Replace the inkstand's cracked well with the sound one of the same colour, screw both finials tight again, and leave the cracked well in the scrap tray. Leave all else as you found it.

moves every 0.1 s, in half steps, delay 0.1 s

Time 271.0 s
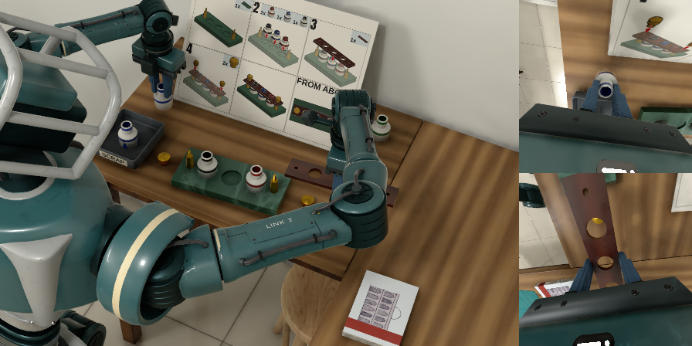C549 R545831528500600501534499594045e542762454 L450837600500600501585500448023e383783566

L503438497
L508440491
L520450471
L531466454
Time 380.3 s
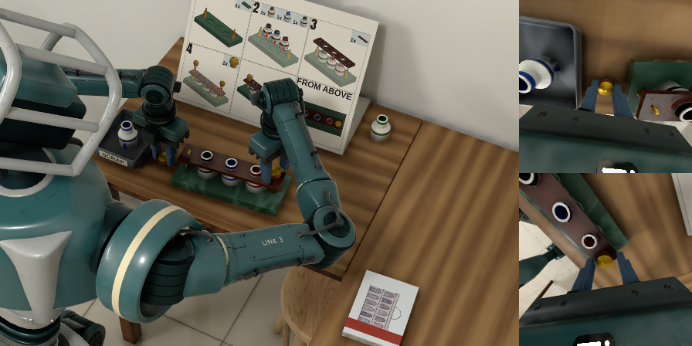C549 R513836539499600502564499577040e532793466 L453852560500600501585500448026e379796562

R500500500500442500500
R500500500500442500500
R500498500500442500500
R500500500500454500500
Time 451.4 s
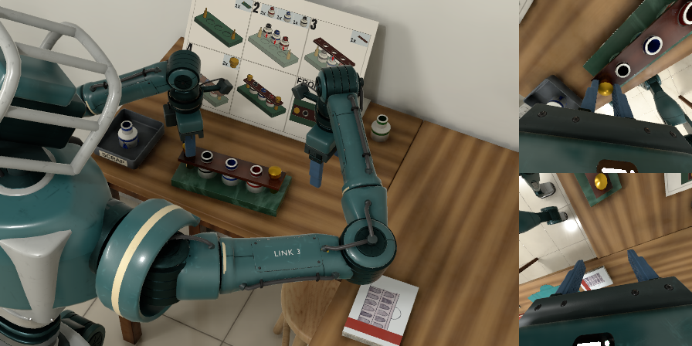C549 R536807517500600502556498583077e545772444 L468836555501600500510500401026e397806552

L500500500500580500500
L500500500501580501500
L500500500501580501500
L500500500500582500500
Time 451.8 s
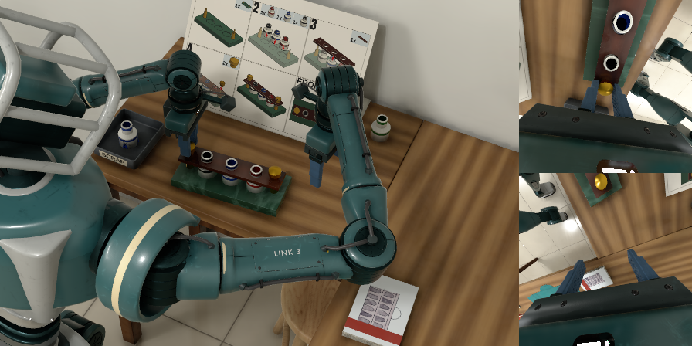C549 R536807517500600502556498583077e545772444 L468836555500600500452500412026e396802555

L500500500500580500500
L500500500500580500500
L500500500500580500500
L500500500500580500500
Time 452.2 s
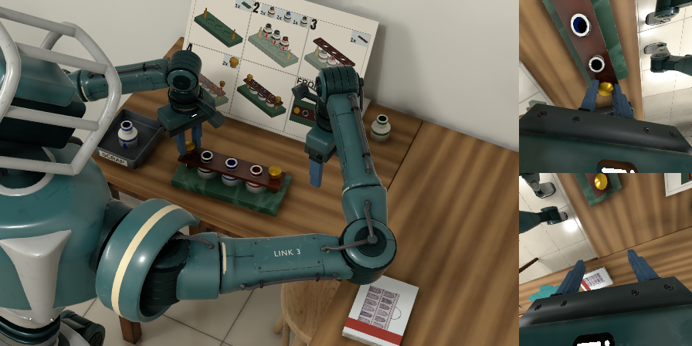C549 R536807517500600502556498583077e545772444 L468836555500600500411500454026e395799557

L500500500500582500500
L500500500500580500500
L500500500501580501500
L500500500501582501500
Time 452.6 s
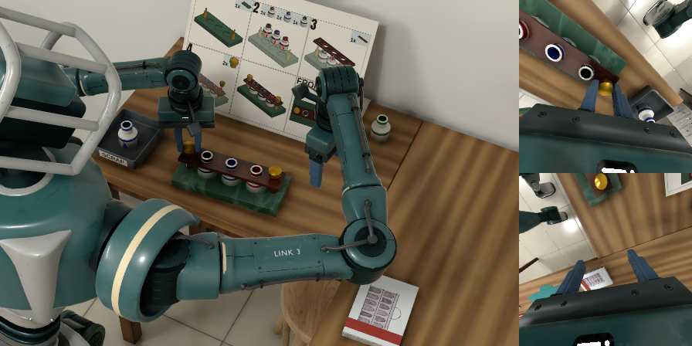C549 R536807517500600502556498583077e545772444 L468836555500600500401500512026e395795559

L500500500500582500500
L500500500499580501500
L500500500499580501500
L500500500500580500500
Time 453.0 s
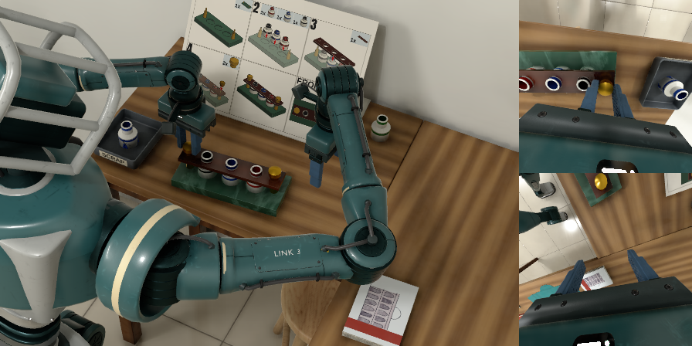C549 R536807517500600502556498583077e545772444 L469836555500600500425500566026e394792560

L500500500500582500500
L500500500500570500500
L500500500500540500500
hold
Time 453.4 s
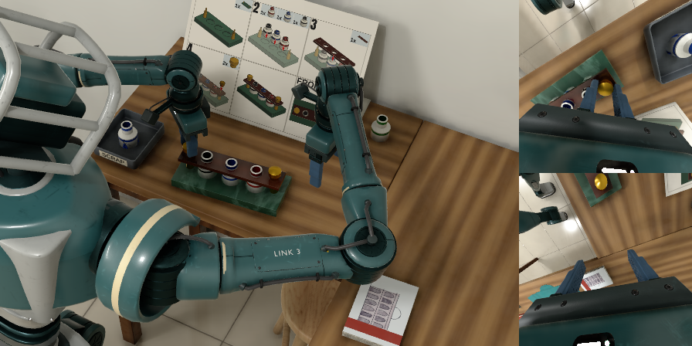C549 R536807517500600502556498583077e545772444 L469836555500600500467500595027e394790561

hold
L500500500500500500514
hold
hold
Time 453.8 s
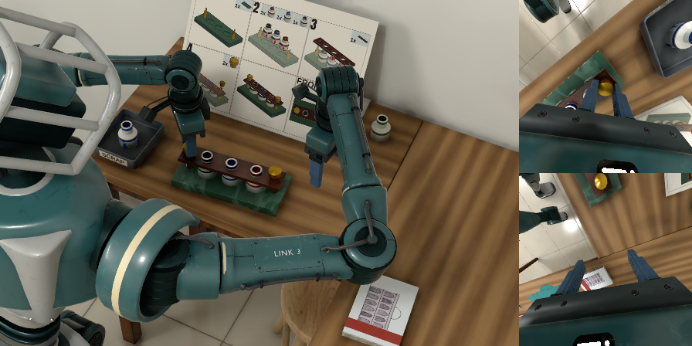C549 R536807517500600502556498583077e545772444 L469836555500600500470500595032e394790561

hold
hold
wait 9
L500500500500490500500
L500500500500466500500
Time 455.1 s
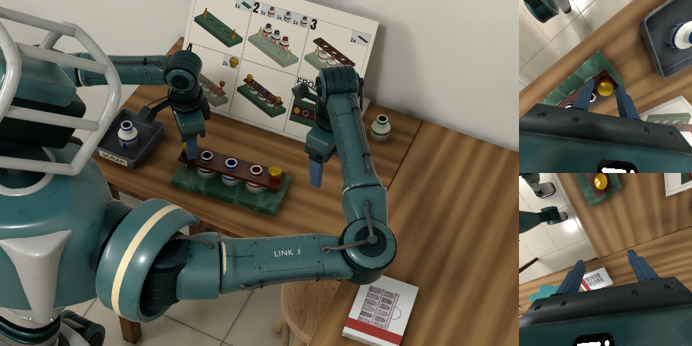C549 R536807517500600502556498583077e545772444 L469836555500600500469500595040e394790561

L500500500500446500500
L500500500500438500500
L500500500500438500500
L500500500500438500500
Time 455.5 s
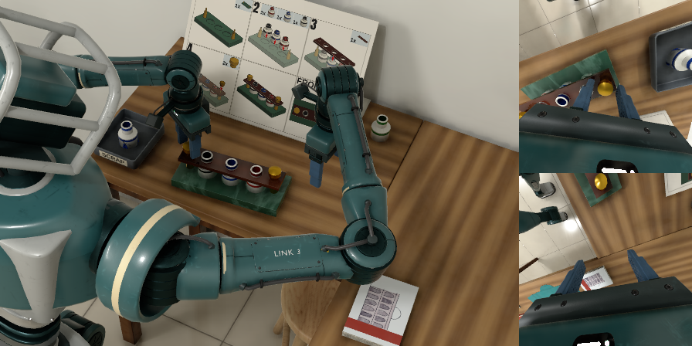C549 R536807517500600502556498583077e545772444 L469836555500600500435500576040e394793560

L500500500500438500500
L500500500500438500500
L501500499500438500500
L501500499500438500500
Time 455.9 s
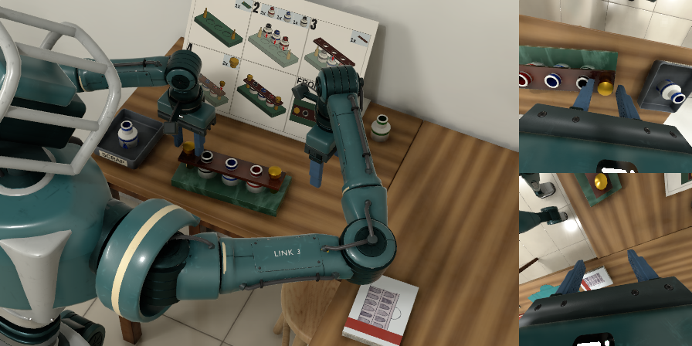C549 R536807517500600502556498583077e545772444 L469836555500600499408500539040e394795559

L500500500500438500500
L500500500500438500500
L500500500500438500500
L500500500500438500500
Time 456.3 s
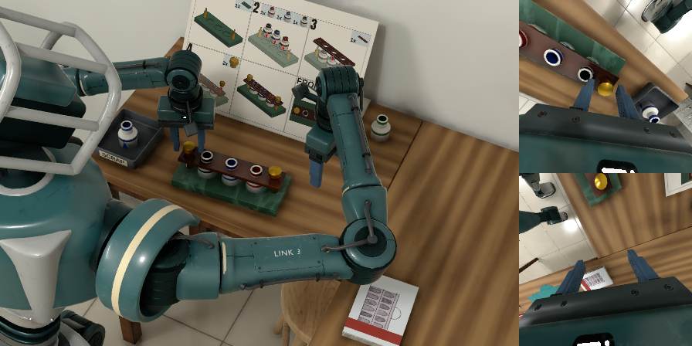C549 R536807517500600502556498583077e545772444 L469836555501600500400501494040e395798558

L500502500500436500500
L500500500500438500500
L497500500500438500500
L500500500501438501500
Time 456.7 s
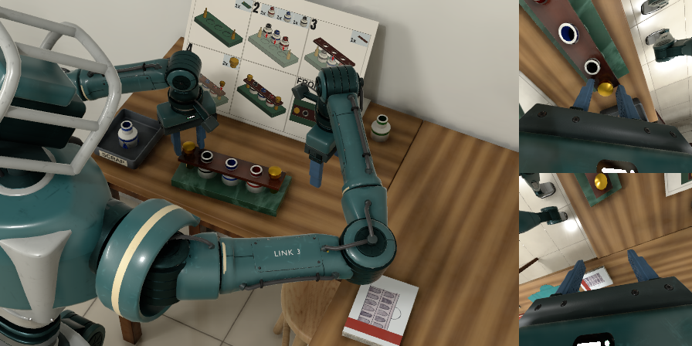C549 R536807517500600502556498583077e545772444 L468836555501600500414500450040e395800556

L500502500500438500500
L500500500500438500500
L499500501500438500500
L500500500500438500500
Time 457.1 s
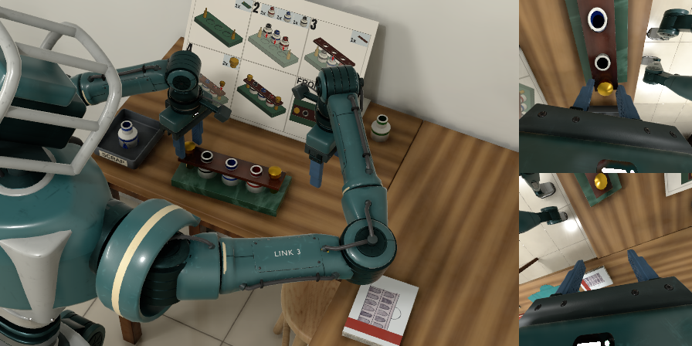C549 R536807517500600502556498583077e545772444 L468836555501600500445500416040e396803554

L500500500500438500500
L501500499500438500500
L500500500500436500500
L500500500500438500500
